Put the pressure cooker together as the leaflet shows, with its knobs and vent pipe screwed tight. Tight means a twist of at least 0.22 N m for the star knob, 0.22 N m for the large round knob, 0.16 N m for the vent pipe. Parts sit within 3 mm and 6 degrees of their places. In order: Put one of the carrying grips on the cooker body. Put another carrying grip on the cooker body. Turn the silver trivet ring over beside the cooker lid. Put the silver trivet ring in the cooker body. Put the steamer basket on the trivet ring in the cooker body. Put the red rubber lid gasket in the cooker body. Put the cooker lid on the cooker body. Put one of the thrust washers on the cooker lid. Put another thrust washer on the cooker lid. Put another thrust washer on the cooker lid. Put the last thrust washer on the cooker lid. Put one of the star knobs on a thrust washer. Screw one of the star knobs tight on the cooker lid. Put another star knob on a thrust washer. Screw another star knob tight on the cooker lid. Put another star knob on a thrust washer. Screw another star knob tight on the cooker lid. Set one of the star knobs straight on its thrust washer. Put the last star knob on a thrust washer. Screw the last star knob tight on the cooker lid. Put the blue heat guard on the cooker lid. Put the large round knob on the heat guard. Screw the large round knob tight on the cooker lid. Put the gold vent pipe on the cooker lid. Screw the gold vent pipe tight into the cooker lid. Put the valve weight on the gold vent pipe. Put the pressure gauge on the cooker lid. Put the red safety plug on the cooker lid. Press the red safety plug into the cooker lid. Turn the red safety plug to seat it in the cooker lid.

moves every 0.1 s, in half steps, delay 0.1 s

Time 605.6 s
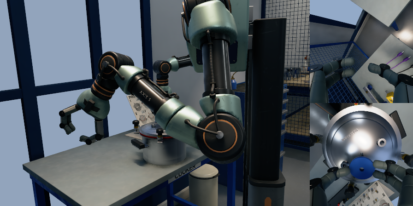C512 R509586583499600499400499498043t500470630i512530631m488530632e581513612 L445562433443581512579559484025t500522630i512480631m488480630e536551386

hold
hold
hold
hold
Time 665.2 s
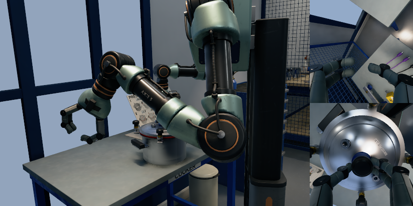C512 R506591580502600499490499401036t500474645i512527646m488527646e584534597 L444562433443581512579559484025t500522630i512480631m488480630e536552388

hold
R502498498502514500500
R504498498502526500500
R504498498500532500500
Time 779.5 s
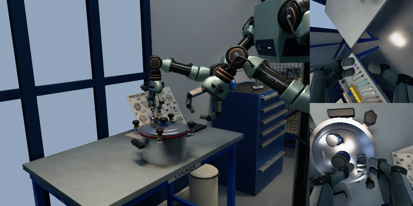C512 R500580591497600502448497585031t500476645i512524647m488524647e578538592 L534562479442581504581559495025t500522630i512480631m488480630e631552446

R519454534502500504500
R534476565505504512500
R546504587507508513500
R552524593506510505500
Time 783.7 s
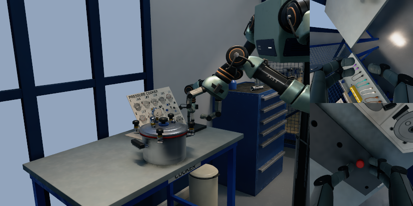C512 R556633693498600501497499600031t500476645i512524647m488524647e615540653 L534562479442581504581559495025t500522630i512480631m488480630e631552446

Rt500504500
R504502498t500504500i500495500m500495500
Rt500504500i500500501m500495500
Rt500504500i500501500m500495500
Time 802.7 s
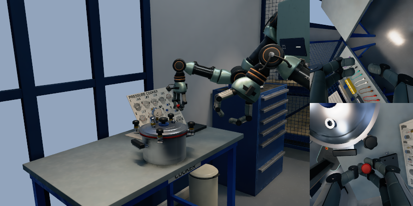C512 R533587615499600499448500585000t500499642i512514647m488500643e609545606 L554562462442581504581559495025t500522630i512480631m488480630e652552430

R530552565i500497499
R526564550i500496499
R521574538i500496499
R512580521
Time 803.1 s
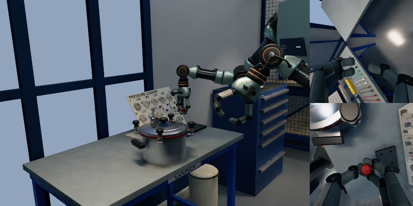C512 R539597628499600499448500585000t500499642i512511646m488500643e615546615 L555562462442581504581559495025t500522630i512480631m488480630e652552430

R505580510i500498500
R504582504i500499500
R504580500i500501500
R504574500i500502500
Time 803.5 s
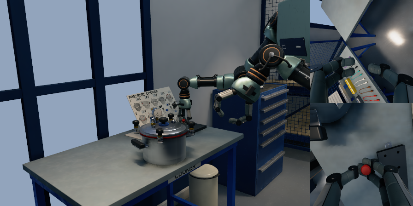C512 R540616632500600499448501585000t500499642i512510647m488500643e616546614 L554562462442581504581559495025t500522630i512480631m488480630e652552430

R502564500i500503500
R502552500i500503500
R502540500
R500532500
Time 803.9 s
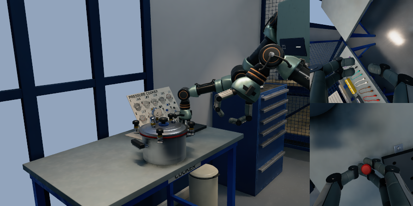C512 R540630632500600499448500585000t500499642i512513647m488500643e611545611 L554562462442581504581559495025t500522630i512480631m488480630e652552430

R500524498i500498500
R502516498i500497500
R502508498
R502504498i500497500
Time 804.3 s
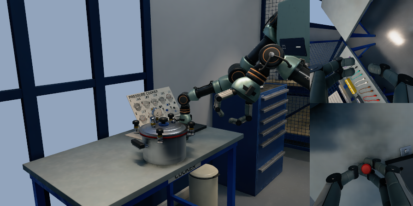C512 R540636632499600499448500585000t500499642i512513647m488500643e607542610 L554562462442581504581559495025t500522630i512480631m488480630e652552430

Ri500497500
R502498500i500497500
hold
Ri500499499
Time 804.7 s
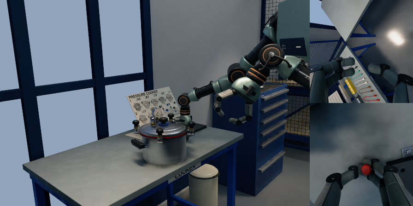C512 R540637632499600499448500585000t500499642i512510647m488500643e606542610 L555562462442581504581559495025t500522630i512480631m488480630e652552430

Ri500502499
Ri500502498m500511503
Ri500503498
R502498498t500494503
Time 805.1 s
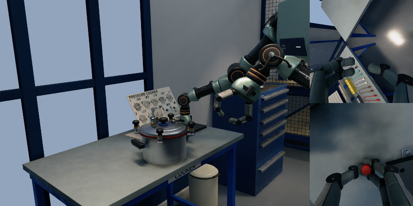C512 R540637632499600499448500585000t500499642i512511646m488501643e606542610 L554562462442581504581559495025t500522630i512480631m488480630e652552430

Ri500502501
Ri500500502
Ri500494501
Ri500493501
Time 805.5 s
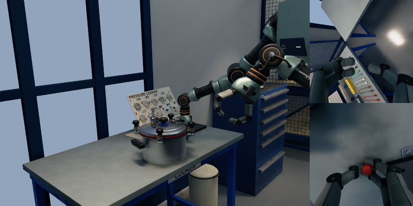C512 R540637631499600499448500585000t500500642i512514646m488502643e606542610 L554562462442581504581559495025t500522630i512480631m488480630e652552430

Ri500493500
Ri500494500
Ri500497499
Ri500499498
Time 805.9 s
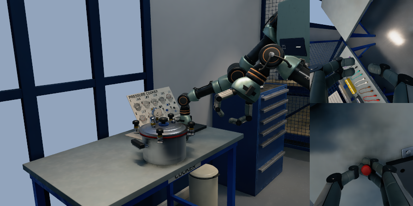C512 R540637631499600499448500585000t500499642i512509648m488502643e606542610 L554562462442581504581559495025t500522630i512480631m488480630e652552430

Ri500505499
Ri500507499
Ri500507499
Ri500505499
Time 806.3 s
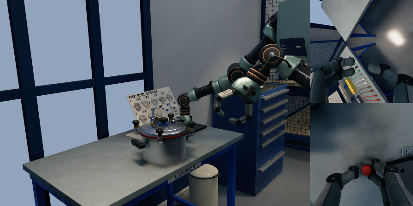C512 R540637631499600499448500585000t500499642i512512647m488502643e606542610 L554562462442581504581559495025t500522630i512480631m488480630e652552430

Ri500501499
Ri500496500
Ri500493501
Ri500493501
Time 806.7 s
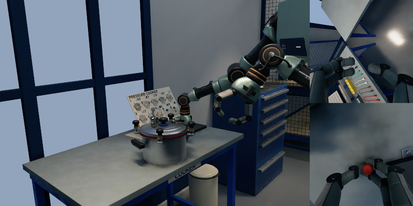C512 R540637631499600499448500585000t500500642i512516646m488502643e606542610 L554562462442581504581559495025t500522630i512480631m488480630e652552430

Ri500493501
Ri500493500
hold
Ri500497498
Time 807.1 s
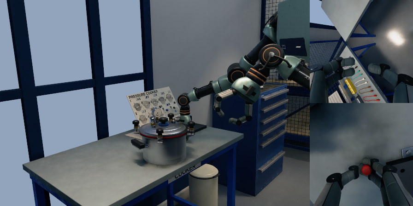C512 R540637631499600499448500585000t500499642i512509648m488502643e606542610 L554562462442581504581559495025t500522630i512480631m488480630e652552430

Ri500502498
Rt500488504i500504499m500511504
Ri500506500m500512504
Ri500507501m500512503
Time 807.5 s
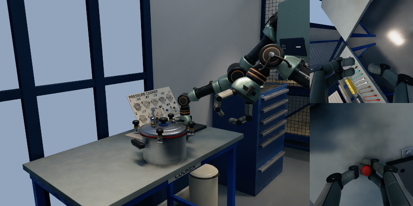C512 R540637631499600499448500585000t500499642i512510647m488502643e606542610 L554562462442581504581559495025t500522630i512480631m488480630e652552430

Ri500505502m500511501
Ri500500502m500510500
Ri500493501m500511501
Ri500493501m500506501
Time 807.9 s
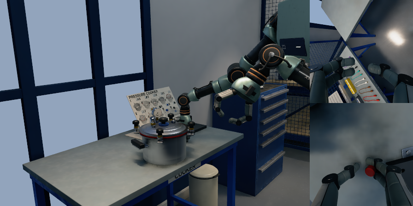C512 R540637631499600499448500585012t500488646i512517649m488517646e606542610 L554562462442581504581559495025t500522630i512480631m488480630e652552430

R504498498i500491499m500499501
Ri500491498m500494501
hold
Ri500504500
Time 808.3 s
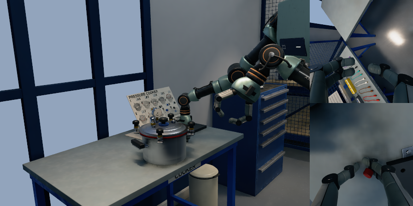C512 R540637631499600499448500585009t500488646i512508649m488520648e607542610 L554562462442581504581559495025t500522630i512480631m488480630e652552430

Ri500507500
hold
Ri500504499
Rt500497500i500504499m500498499
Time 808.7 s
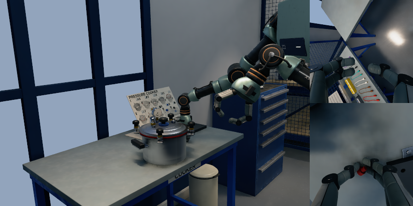C512 R540637631499600499448500585009t500488646i512511648m488517648e606542610 L554562462442581504581559495025t500522630i512480631m488480630e652552430

Rt500488500i500511499m500506499
R502496500
hold
hold
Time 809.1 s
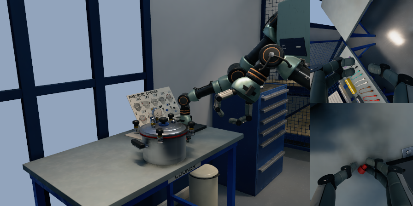C512 R540637631499600499448500585024t500479646i512519647m488520647e606542610 L554562462442581504581559495025t500522630i512480631m488480630e652552430

hold
Ri500501500
hold
R502494500
R502486500
R502478498
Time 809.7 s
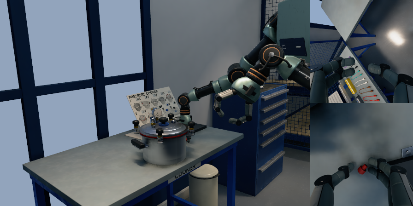C512 R540636631499600499448500585030t500476646i512523647m488523647e607542610 L554562462442581504581559495025t500522630i512480631m488480630e652552430

R504468498
R508460499500500502500
R512452499501504510500
R516446497502506520500
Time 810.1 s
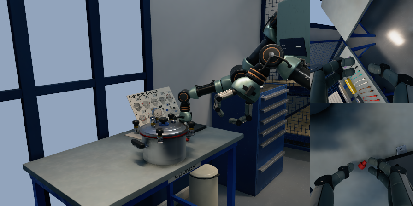C512 R540631631498600500448500585030t500476646i512523647m488523647e612545611 L554562462442581504581559495025t500522630i512480631m488480630e652552430

R518444500502508526500
R520446500503510532500
R522448502502512540500
R524452498502512544500
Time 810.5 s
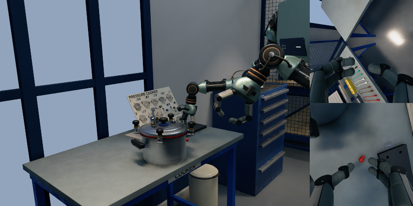C512 R543619631480598503454488588030t500476646i512523647m488523647e631552616 L555562462442581504581559495025t500522630i512480631m488480630e652552430

R522454498500512546500
R520456500500512548500
R520456500498512548500
R520458498498510546500
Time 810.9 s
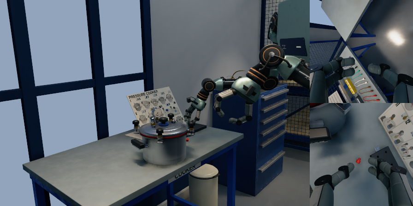C512 R546610631450587507468475591030t500476646i512523647m488523647e653552624 L555562462442581504581559495025t500522630i512480631m488480630e652552430

R520458498498510546500
R520456498496510548500
R522452498496508546500
R524448496496506540500
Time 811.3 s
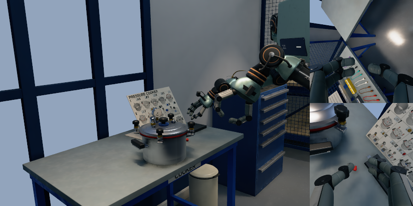C512 R549601631425566510485469594030t500476646i512523647m488523647e670547629 L555562462442581504581559495025t500522630i512480631m488480630e652552430

R524450496497504534500
R518458498498502522500
R512468499499502510500
R506482501
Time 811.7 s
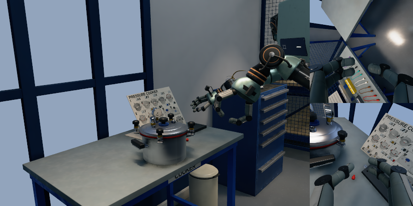C512 R553590630412547511495469595030t500476646i512523647m488523647e680540634 L555562462442581504581559495025t500522630i512480631m488480630e652552430

R502494500
hold
hold
hold
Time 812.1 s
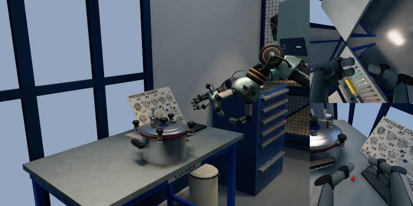C512 R554588630412546512496469595030t500476646i512523647m488523647e680538636 L554562462442581504581559495025t500522630i512480631m488480630e652552430

R502504500e500506502 L504506498e500506498
R502516500e500516502 L502516500e500518498
R502530500e500530502 L502530500e500532500
R502540498e500540498 L502540500e502540502
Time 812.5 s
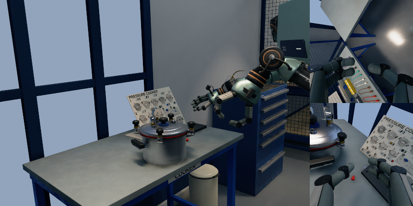C512 R554591630412546512496469595030t500476646i512523647m488523647e680540636 L555565462442581504581559495025t500522630i512480631m488480630e652553430

R502552498e501550492 L502552498e506546505
R502552500e501550492 L502554498e508546505
R502546500e500546498 L502548498e504544502
R502542498e500544500 L502542500e500544500
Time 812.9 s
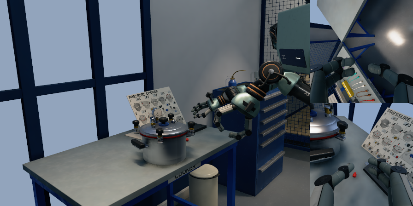C512 R554602630412546512496469595030t500476646i512523647m488523647e681550634 L555575462442581504581559495025t500522630i512480631m488480630e653562431

R500540498e500542502 L502538500e498542500
R502540500e500542502 L502542500e500544500
R502540500e500542502 L502542500e500544500
R502540498e500542502 L502542498e498544500
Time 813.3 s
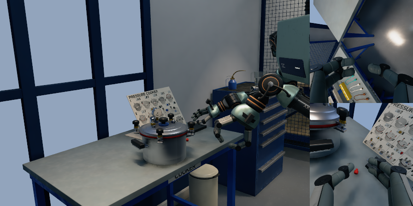C512 R554611630412546512496469595030t500476646i512523647m488523647e681559634 L555585462442581504581559495025t500522630i512480631m488480630e653572431

R502542498e500544500 L502540498e500542500
R502542500e500542500 L502542500e500542500
R502542500e500542502 L502542500e500544500
R500540500e500542502 L502542500e498544500
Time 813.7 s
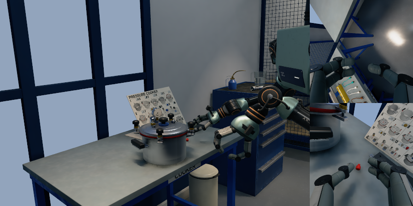C512 R554620630412546512496469595030t500476646i512523647m488523647e681568634 L555594462442581504581559495025t500522630i512480631m488480630e653581431

R500538498e500540502 L502538498e498542498
R502530498e499536508 L502532498e493540493
R502518498e499524512 L502520500e491530493
R502508500
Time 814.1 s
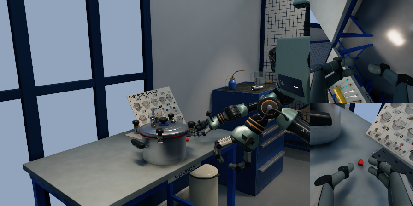C512 R554628630412546512496469595030t500476646i512523647m488523647e681577635 L555602462442581504581558495025t500522630i512480631m488480630e652590430

hold
hold
L502500498
hold
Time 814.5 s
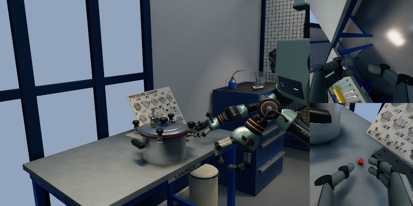C512 R554628630412546512496469595030t500476646i512523647m488523647e680578636 L555602462442581504581559495025t500522630i512480631m488480630e652592430

R498500500
R488510503
R478520504500502500500
R469528505500506500500
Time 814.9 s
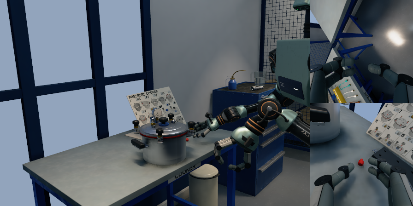C512 R552630631412546512496469595030t500476646i512523647m488523647e680580634 L555602462442581504581559495025t500522630i512480631m488480630e652592430

R467528505
R471526505500504500500
R476520504
R482516502
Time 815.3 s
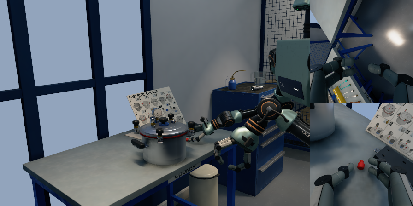C512 R545636632412546515500469595030t500476646i512523647m488523647e674587626 L555602462442581504581559495025t500522630i512480631m488480630e652592430

R488510503
hold
R500502502500500500500
hold
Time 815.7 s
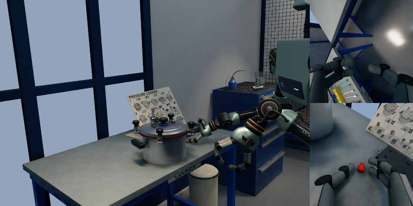C512 R543637632412546515500469595029t500477645i512523647m488523647e671590624 L555602462442581504581559495025t500522630i512480631m488480630e652592430

hold
R502502502t500505500i500495500m500494499
R504502504t500510500i500489500
Rt500505500i500495500m500494500
Rt500505500i500494500m500495500
Rm500495500
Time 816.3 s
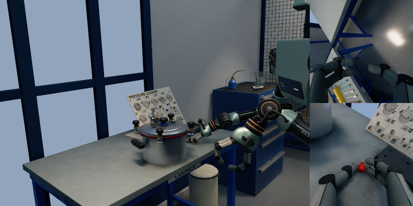C512 R543638633412546515500469595016t500484645i512516647m488517646e671590624 L555602462442581504581559495025t500522630i512480631m488480630e652592430

R502500498t500503499i500497499m500499499
Rt500505498i500496498m500497498
Rt500506498i500496498m500495498
Ri500496499m500494498
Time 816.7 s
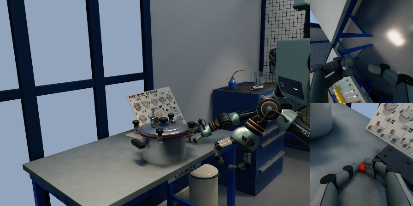C512 R543638633412546515500469595011t500486645i512512646m488516646e671590624 L555602462442581504581559495025t500522630i512480631m488480630e652592430

hold
Rt500505498m500493498
Ri500498499m500492498
Ri500505501
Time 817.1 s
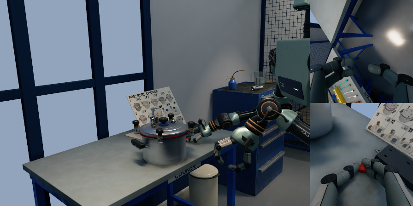C512 R543638633412546515500469595008t500487645i512509645m488516646e671590624 L555602462442581504581559495025t500522630i512480631m488480630e652592430

Ri500504500
hold
Ri500504500
Ri500505501
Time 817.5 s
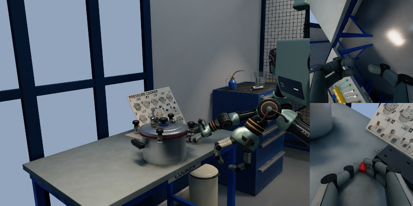C512 R543638633412546515500469595009t500488645i512512645m488516647e671590624 L555602462442581504581559495025t500522630i512480631m488480630e652592430

Ri500505501
Ri500505501
hold
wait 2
R502494500 L502496500
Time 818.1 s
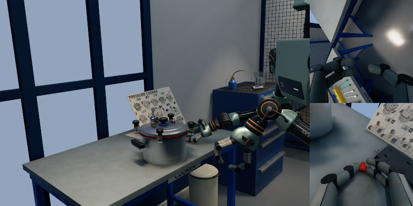C512 R543638633412546515500469595012t500488645i512519646m488516647e671590624 L555602462442581504581559495025t500522630i512480631m488480630e652592430

R502486500e500488500 L502486500e500488500
R502474500e500474498 L502472500e500474500
R502462498e498464498 L502462498e502460498
R502450498e500456502 L504452498e498456496
